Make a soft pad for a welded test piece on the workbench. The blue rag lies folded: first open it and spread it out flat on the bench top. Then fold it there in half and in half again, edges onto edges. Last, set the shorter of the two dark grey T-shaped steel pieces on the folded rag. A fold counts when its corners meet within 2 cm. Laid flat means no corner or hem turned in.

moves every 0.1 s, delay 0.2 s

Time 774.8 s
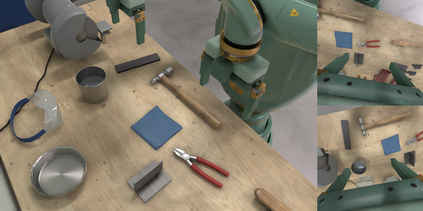C550 R477618411501600500562500422110e474578482 L533614345500600499563499422110e599570319

hold
R500502500 L500502500
R500509500e499507499 L500509500e501502502
R500517500e497515499 L499517500e501507502
R499524499e495522499 L499524499e500513500
R499527499e494524499 L499528499e500517497
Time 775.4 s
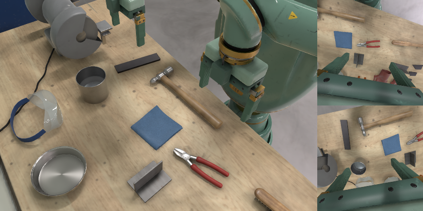C550 R477622411501600501562500422110e474581482 L533618345500600499563499422110e599572319

R500525500e494524499 L501525500e499518497
R501522501500500499500e494524499 L501522501e499518497
R501522501e494523499 L501521501e499518497
R500522500500500500500e494523499 L500521500501500499500e498518497
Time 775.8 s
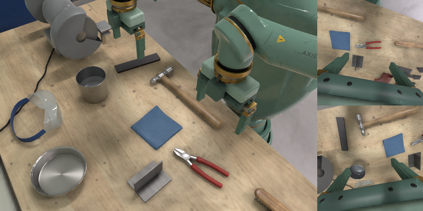C550 R477633411501600501562500422110e471591481 L532629345500600499563499422110e599579318

R500521500e494523498 L501521500e499517497
R501519500e494522499 L501520500500500500500e499517497
R502516501e495520499 L501516501e500515498
R502511502e496517499 L502511501e501512500
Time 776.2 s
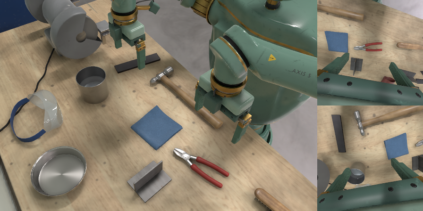C550 R477642410501600501562500422110e468601481 L532638345501600500563499422110e598587317

R502504502e498509500 L502505502
hold
R502498501500500501500 L501498501
hold
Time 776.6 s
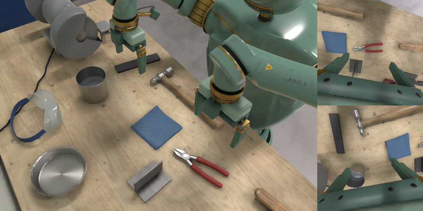C550 R477644411501600500562500422110e468605481 L532641345500600500563499422110e599589317

R500501500500500500500
R500501499500501500491 L500501500500499500496
R505501495500509500500 L503502501499497501500
R511502490500518500480 L505504500499495501489
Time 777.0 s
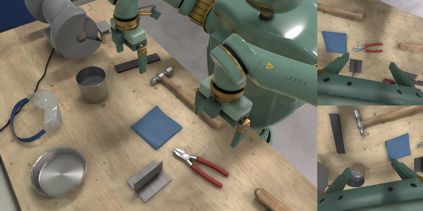C550 R477645411501600501562500421106e468605481 L533641345501600500563499422109e599589317

R516504485500528500500 L507508499500492500500
R519506481499535500486 L508511498501489500488
R521506480499538500500 L510513498500487500500
R522506480499538500484 L512514499500485500487
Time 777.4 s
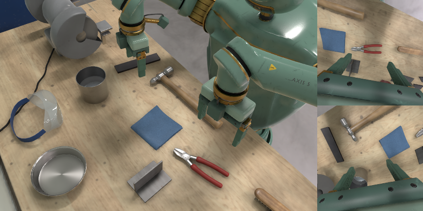C550 R483646405500600501529500404072e467605474 L535644345500600499571500430086e601590316

R522507480500538499500 L513515499500483500500
R521509480499539499490 L513516498500482500487e511506494
R521512480499539500500 L514517498500482500500
R521516480499538500494 L514517498500482500487
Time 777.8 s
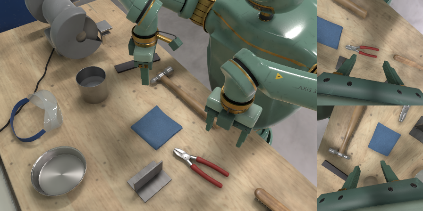C550 R492649397501600500474501403046e466608463 L540650344500600499586500449060e606591314

R522521480500538500500 L514517499500482500500e510509493
R522526480500538499493 L513517499501482500489e509513491
R521529480499539499500 L513516498501483500500e510511492
R521530480499539500494 L512515498500484500492
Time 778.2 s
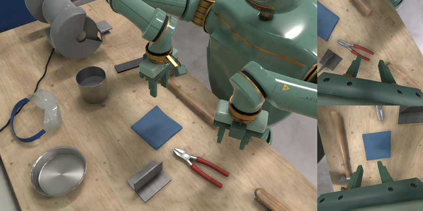C550 R501658388500600501427501431033e466614451 L546658344500600500596500473036e610595311

R521529481499538500500 L511512499500486500500
R521528481499536500497 L509510499500489500496
R517523484499531500500 L506508499500492500500
R512517488500523500500 L504506500500494500500
